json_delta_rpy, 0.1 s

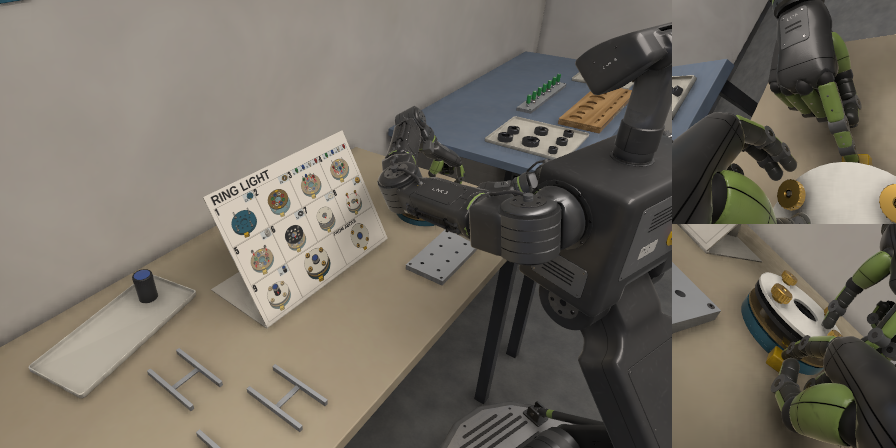R 413 -95 842, 26 19 -95, 77 55 32, 0, tips 33 78 94, 29 110 121, 5 40 64, -10 38 59, -22 38 55. L 512 -62 905, 0 0 -100, 41 91 0, 37, tips 15 -21 125, 24 -72 126, 6 -72 125, -10 -40 66, -21 -39 60. Base. Camera -379 850 1614, 71 -44 -55, -54 -84 -2

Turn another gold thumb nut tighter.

{"left": {"rotation": {"roll": 0.1, "pitch": 0.0, "yaw": 0.5}}}
